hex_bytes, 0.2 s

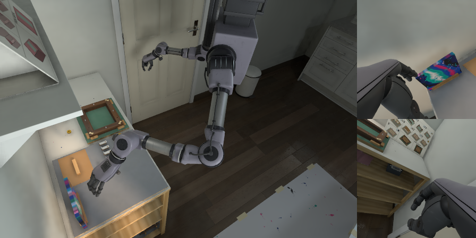R -171 1052 1489, -8 100 0, -99 -8 -10, 8, tips 15 30 124, 22 63 126, 5 43 74, -11 40 66, -27 38 59. L -238 877 443, -2 100 -2, 80 3 60, 96, tips 15 12 123, 26 -105 124, 5 -106 125, -16 -106 122, -40 -102 103. Base. Camera 1142, 6 73 68, 100 -8 0

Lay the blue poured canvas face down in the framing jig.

800800800800800800E9580080080080080080080080080080080080080080080080080080080080080000080080080080080080080080080080080080080080080082F8AA751
